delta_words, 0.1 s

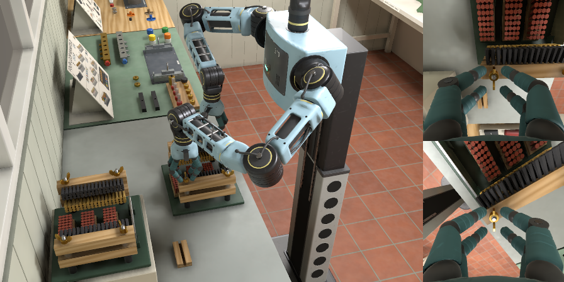R -7 957 1375, 0 100 0, -95 0 30, 19, tips 19 -18 131, 19 18 131, -19 19 131, -19 -18 131. L -93 956 1129, 0 100 0, 98 0 20, 21, tips 19 19 131, 19 -18 131, -19 -19 131, -19 18 131. Base. Camera 1115, -1 59 81, 100 1 0

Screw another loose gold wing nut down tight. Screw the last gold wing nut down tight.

R down 6 tipaway 0 close 9t500505500i500495500m500496500r500505500 L right 1 down 7 tipaway 0 close 8t500496500i500505500m500504500r500495500 B500500500
